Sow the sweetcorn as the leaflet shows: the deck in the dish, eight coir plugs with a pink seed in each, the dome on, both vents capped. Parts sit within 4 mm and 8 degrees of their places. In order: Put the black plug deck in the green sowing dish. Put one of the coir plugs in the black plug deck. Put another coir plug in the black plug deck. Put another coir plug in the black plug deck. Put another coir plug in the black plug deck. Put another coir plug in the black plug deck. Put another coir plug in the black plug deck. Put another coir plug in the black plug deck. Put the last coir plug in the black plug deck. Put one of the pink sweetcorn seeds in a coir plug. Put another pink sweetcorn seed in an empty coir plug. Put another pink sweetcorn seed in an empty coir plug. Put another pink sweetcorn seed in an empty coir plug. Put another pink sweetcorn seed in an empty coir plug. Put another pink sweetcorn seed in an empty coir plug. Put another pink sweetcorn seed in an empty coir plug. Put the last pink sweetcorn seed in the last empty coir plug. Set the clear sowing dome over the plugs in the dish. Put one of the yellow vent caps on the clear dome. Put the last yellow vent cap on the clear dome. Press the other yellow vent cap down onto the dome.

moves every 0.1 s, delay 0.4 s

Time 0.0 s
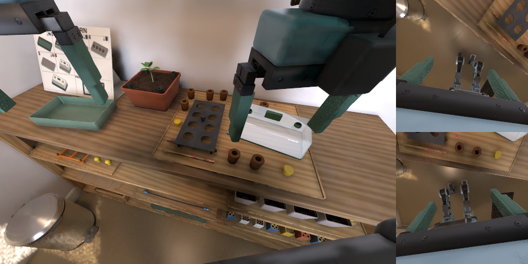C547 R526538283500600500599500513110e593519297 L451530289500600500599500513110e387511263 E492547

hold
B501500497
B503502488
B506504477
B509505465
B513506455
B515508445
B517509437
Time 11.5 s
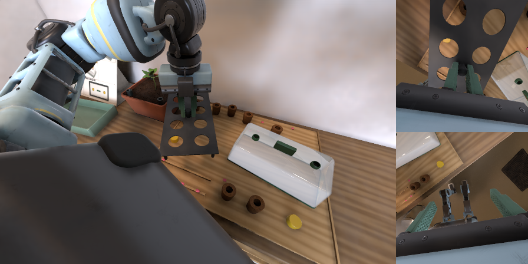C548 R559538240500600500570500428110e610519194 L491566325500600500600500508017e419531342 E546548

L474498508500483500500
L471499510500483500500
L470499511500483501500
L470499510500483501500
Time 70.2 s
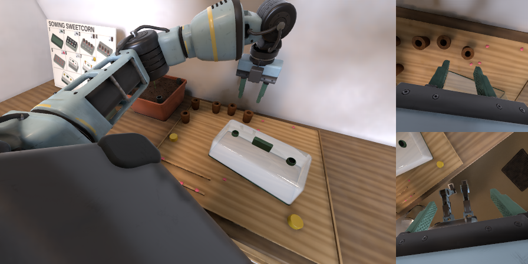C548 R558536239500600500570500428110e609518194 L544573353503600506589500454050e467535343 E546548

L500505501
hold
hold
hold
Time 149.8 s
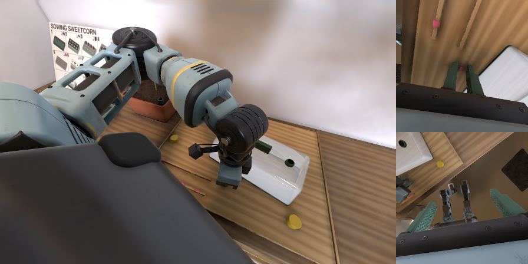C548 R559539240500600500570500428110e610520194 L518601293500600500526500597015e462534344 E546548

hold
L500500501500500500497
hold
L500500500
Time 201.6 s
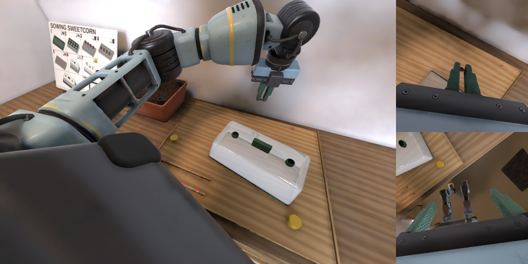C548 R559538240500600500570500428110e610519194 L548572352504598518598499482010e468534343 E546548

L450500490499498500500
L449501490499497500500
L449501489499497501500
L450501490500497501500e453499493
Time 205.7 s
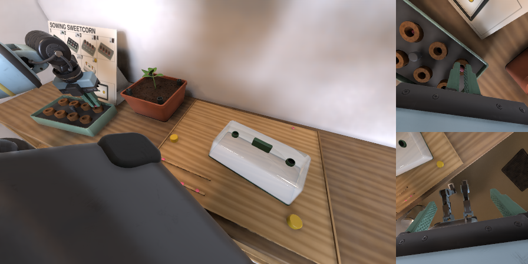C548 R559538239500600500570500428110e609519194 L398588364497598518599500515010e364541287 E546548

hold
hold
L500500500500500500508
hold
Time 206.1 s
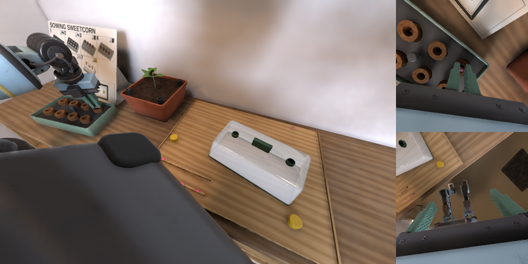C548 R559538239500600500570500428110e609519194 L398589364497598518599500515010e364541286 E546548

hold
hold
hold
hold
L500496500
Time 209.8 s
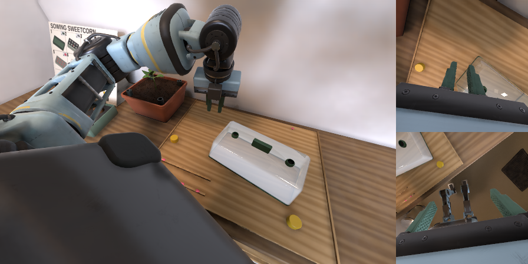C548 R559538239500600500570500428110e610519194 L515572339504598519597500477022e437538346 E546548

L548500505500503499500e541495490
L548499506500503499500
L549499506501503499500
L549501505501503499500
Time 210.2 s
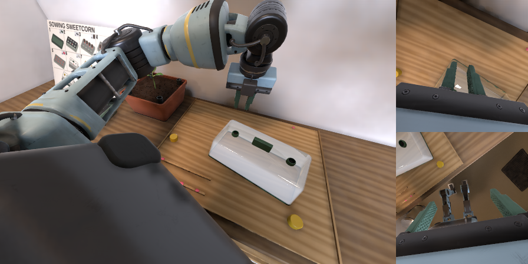C548 R559537239500600500570500428110e609518194 L536571341505598519596501472022e457534345 E546548

L548500506501504499500
L547500505500504499500
L546500505500503499500
L539502504501502499500
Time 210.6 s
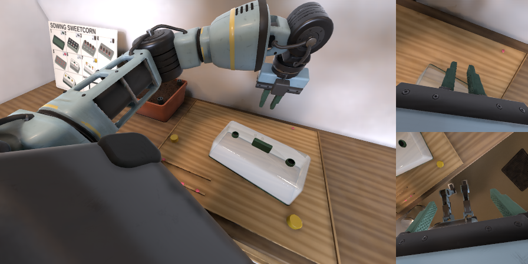C548 R559538239500600500570500428110e610519194 L557572343506598519595500468022e476533340 E546548

L532504503501502499500
L528504504501502499500
L524508503501502499500
L518518502
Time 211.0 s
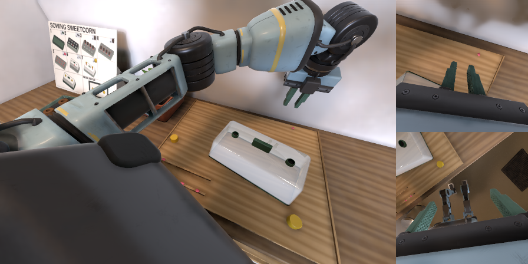C548 R559538239500600500570500428110e609519194 L577572345507598519593500464022e495532328 E546548

L514526502500501500500
L508531502
L503531501
L500529503
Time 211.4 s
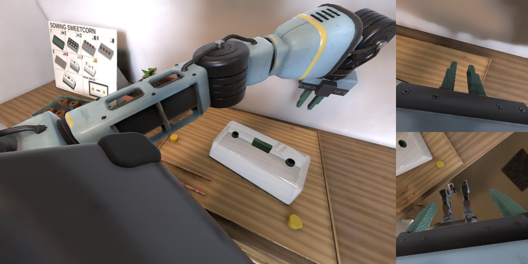C548 R559538239500600500570500428110e609519194 L588575345508598519592500461022e510532314 E546548

L500523501
L501516500
L500510500
hold
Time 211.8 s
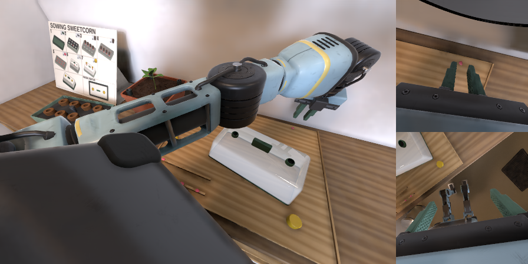C548 R559538239500600500570500428110e610519194 L591588346508598519592500461022e515538306 E546548

hold
hold
hold
L500501500
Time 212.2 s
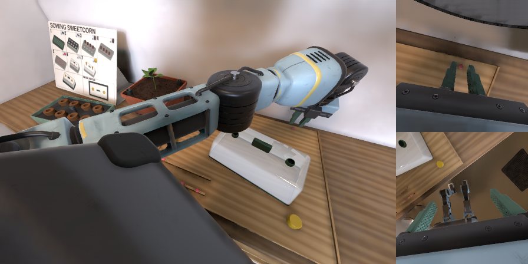C548 R559538239500600500570500428110e609519194 L591595346508598519592500461022e515542307 E546548

L500503499
L500505499
L500505499
L500505499
L500505500
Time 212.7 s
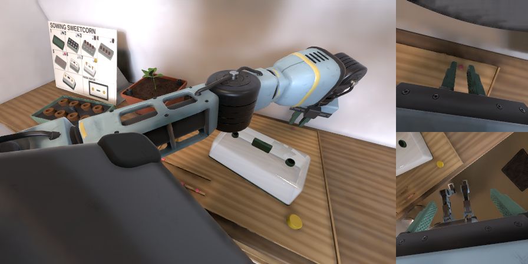C548 R559538239500600500570500428110e610519194 L591595346508598519592500461022e515542307 E546548

L499505500
L499505500
L500505500
L500505500
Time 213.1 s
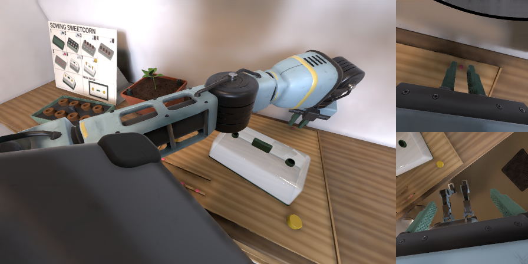C548 R559538239500600500570500428110e610519194 L591597346508598519592500461022e514543308 E546548

L500505499
L500505500
L500500500
hold
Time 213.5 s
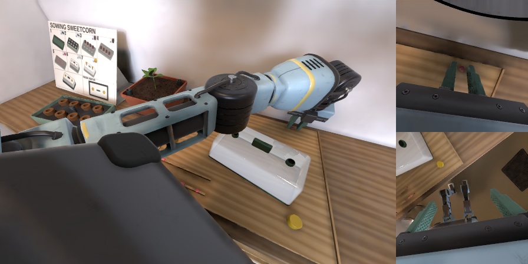C548 R559538239500600500570500428110e610519194 L591599345508598519592500461022e514544308 E546548

hold
hold
hold
hold
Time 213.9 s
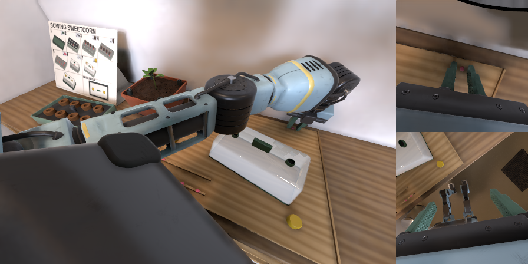C548 R559538239500600500570500428110e610519194 L591600345508598519592500461022e514545308 E546548

L500500500500500500497
hold
L500500500500500500497
hold
L500500500500500500497
hold
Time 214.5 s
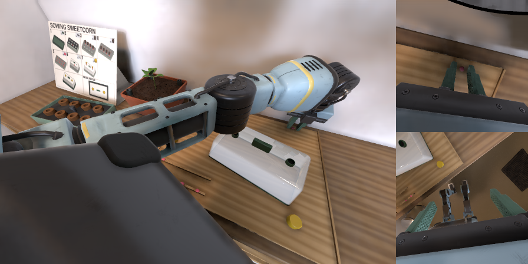C548 R559538239500600500570500428110e610519194 L591600345508598519592500461019e514545309 E546548

L500500500500500500497
hold
L500500500500500500497
hold
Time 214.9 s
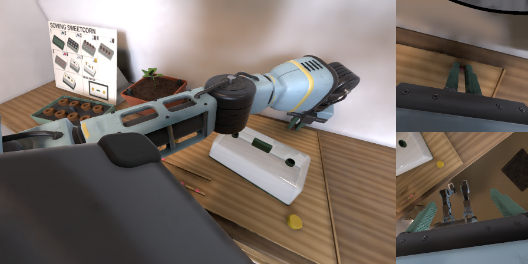C548 R559538239500600500570500428110e610519194 L591600345508598519592500461013e514545309 E546548

hold
hold
L500499500
L500497500
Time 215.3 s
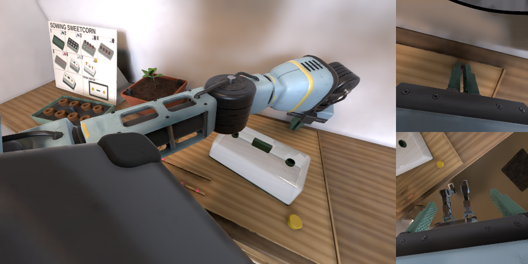C548 R559538239500600500570500428110e610519194 L591600345508598519592500461008e514545309 E546548

L500496500
L500497500
L500497499
L500497499
hold
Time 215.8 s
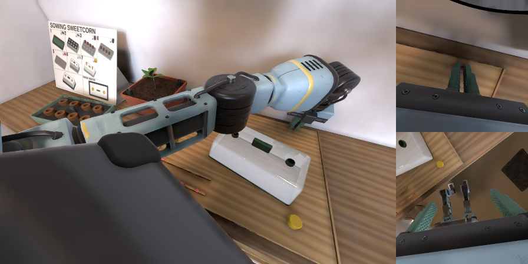C548 R559538239500600500570500428110e610519194 L591599345508598519592500461008e514544309 E546548

hold
hold
L500497500
L500492500
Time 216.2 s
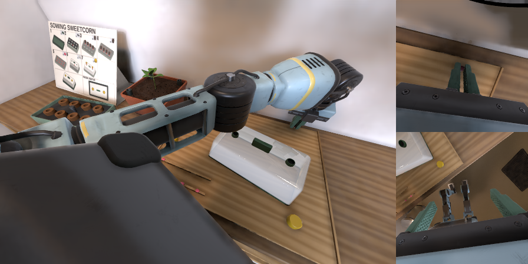C548 R559538239500600500570500428110e610519194 L591598345508598519592500461008e514544309 E546548

L500485500
L499480499
L493473498500499500500
L486470497500498500500
L476477498500496500500
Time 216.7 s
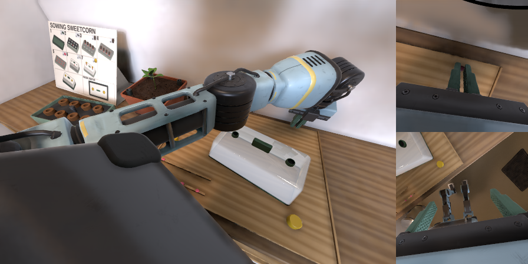C548 R559538239500600500570500428110e610519194 L591596345508598519592500461008e514543309 E546548

L469486497499495500500
L463491497499494500500
L457493497499493500500
L452495497499492501500
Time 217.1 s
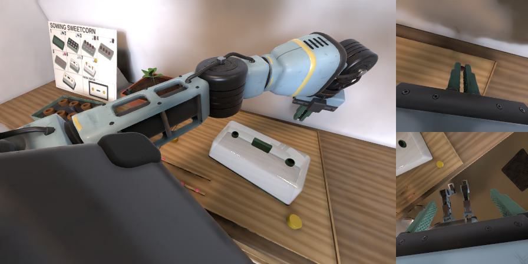C548 R559538239500600500570500428110e609519194 L588586345508598520593500462008e509538316 E546548

L449496497499491501500
L449496497499491501500
L448496496499491501500
L449496495499491501500
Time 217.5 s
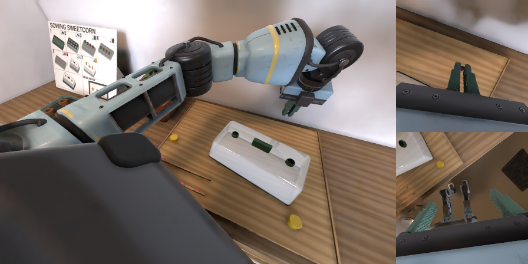C548 R559538239500600500570500428110e610519194 L573581343507598520596499470008e492536331 E546548

L450496496498491500500
L450496496498491500500
L450496497499492501500
L450496496499492501500
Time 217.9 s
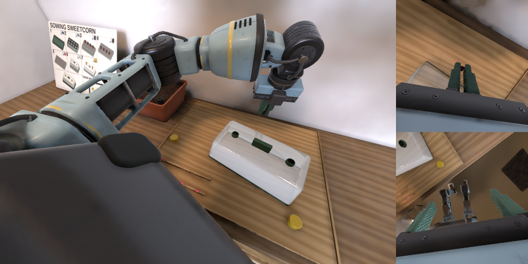C548 R559538239500600500570500428110e610519194 L551579342504598520599500483008e473536341 E546548

L451496495499491501500
L451496495499491501500
L450496495499491501500
L449496495499491500500
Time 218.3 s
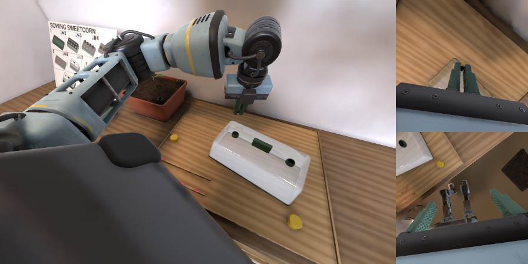C548 R559538239500600500570500428110e610519194 L529577340502598519600499496008e454537346 E546548

L450496496499491500500
L449497496499491501500
L450496495498492501500
L450496496498491500500
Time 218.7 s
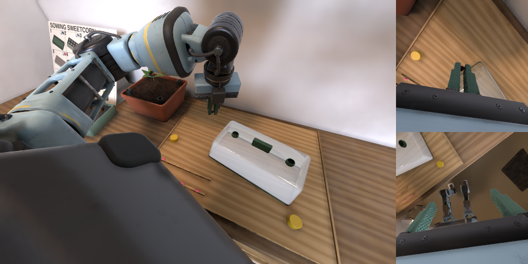C548 R559538239500600500570500428110e610519194 L508575338499598519600500509008e435537346 E546548

L450497498499490500500
L450498500499490500500
L450498503499489500500
L450499506499488501500
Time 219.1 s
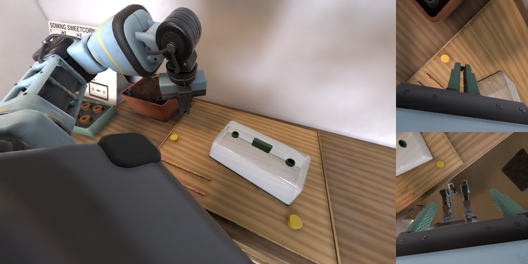C548 R559538239500600500570500428110e610519194 L486573336497598517598500521008e414538341 E546548

L450501508499488501500
L451503510499487500500e463507462
L451504511499486500500
L451504511499487500500e469499457
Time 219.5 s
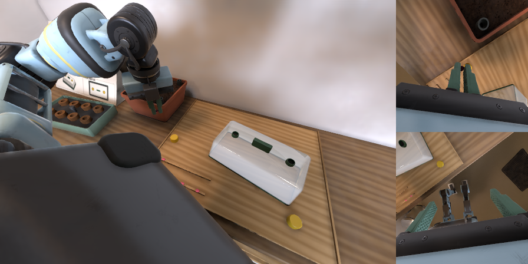C548 R559538239500600500570500428110e610519194 L464572336495599515593499536008e393539329 E546548

L450504510500487500500e472486453
L450502509500486500500e476478452
L451501509500486500500e482477456
L451502510500487500500
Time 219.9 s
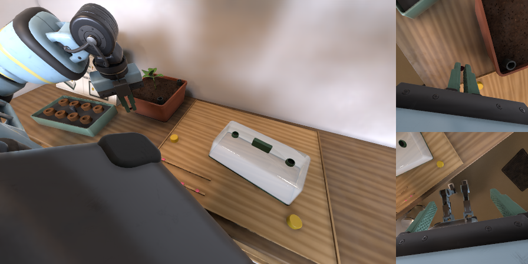C548 R559538239500600500570500428110e610519194 L443573340492599512584500554008e376542312 E546548

L451503511500487500500
L452504511499486499500
L452503510500486499500e495500481
L452502510500487500500
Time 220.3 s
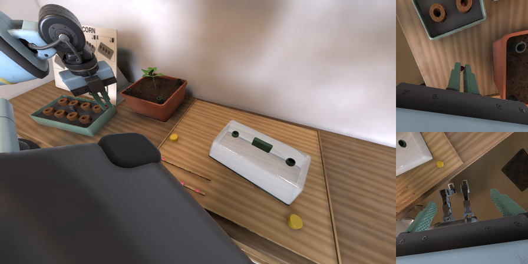C548 R559537239500600500570500428110e609519194 L421574344491599510572500570008e366533292 E546548

L452502510500487500500
L451503510500486500500e499501492
L451502511500486500500
L455504510500488500500
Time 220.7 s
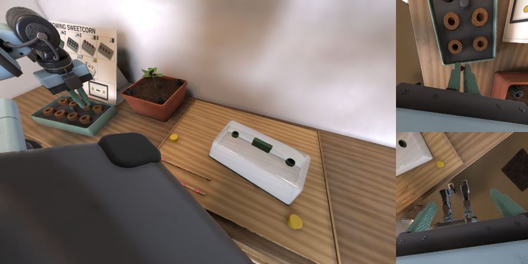C548 R559538239500600500570500428110e610519194 L400576349490599507556500583008e363532281 E546548

L461510508500489500500
L471516505500492500500e499506501
L483520503500495500500
L494519501
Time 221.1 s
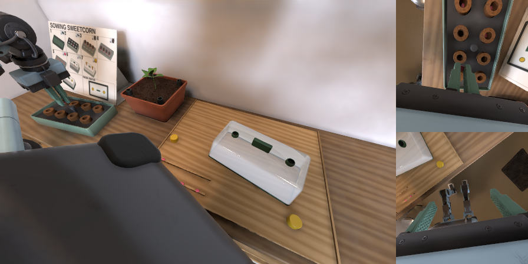C548 R559538239500600500570500428110e610519194 L376577354490599504536500593008e362531277 E546548

L499514500
L500508499
L500504500
hold
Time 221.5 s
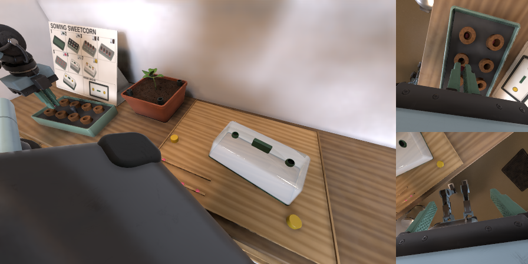C548 R559538240500600500570500428110e610519194 L366583356490599503526500596008e362534278 E546548

hold
hold
L501501500
L501502500
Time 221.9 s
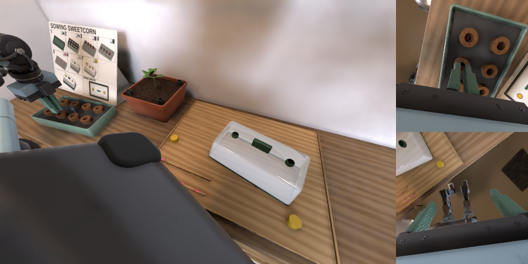C548 R559538240500600500570500428110e610520194 L366588355490599503526500597008e362534277 E546548

L500503500
L500503500
L500503500
L500503500
L500502500
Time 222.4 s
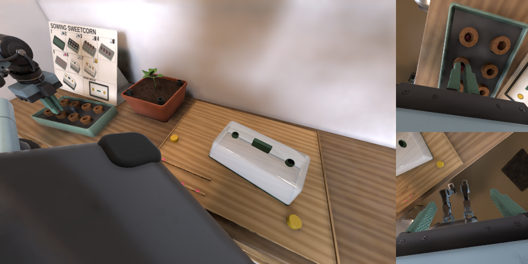C548 R559538240500600500570500428110e610519194 L366588355490599503526500596008e362534277 E546548

L500501500
hold
hold
L500500500500500500510
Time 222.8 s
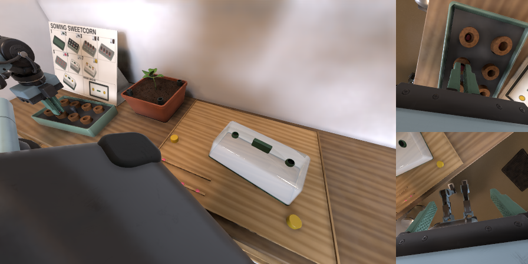C548 R559538240500600500570500428110e610519194 L366590355490599503526500596008e362535277 E546548

hold
hold
hold
hold
hold
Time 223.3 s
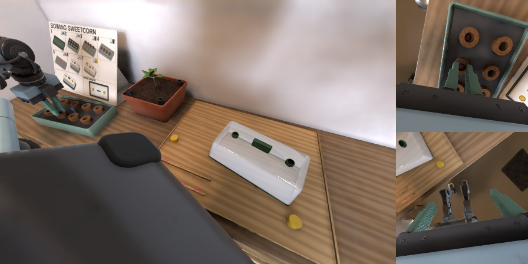C548 R559538240500600500570500428110e610519194 L366590355490599503526500596018e362535277 E546548

L500497500
L500492500
L501486500e500499500
L503481499
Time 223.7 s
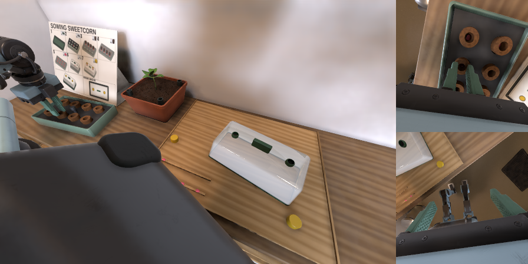C548 R559538240500600500570500428110e610519194 L366590355490599503526500596018e362535277 E546548

L512478498
L523480496
L536487494499501499500e501499503
L545495492499501498500
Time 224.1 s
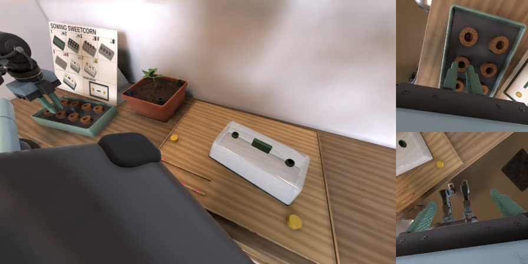C548 R559538240500600500570500428110e610520194 L366585355490599503526500597018e362534277 E546548

L549499492500501498500
L549499492500501498500e502501510
L549498492499501498500
L548498492
